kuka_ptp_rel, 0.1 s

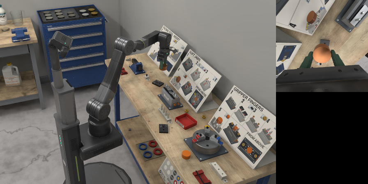R joints -18 42 47 0 90 -102, 668 129 1066, 0 1 -100, -87 -49 -1, 56. Torso joints 405. Base. Camera -580 -1442 2168, 45 69 -56, 84 -54 1

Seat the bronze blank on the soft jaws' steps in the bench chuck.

PTP_REL {A1 2.05, A2 -1.34, A3 2.19, A4 -0.11, A5 -0.71, A6 0.33}
GRIP(45.4)
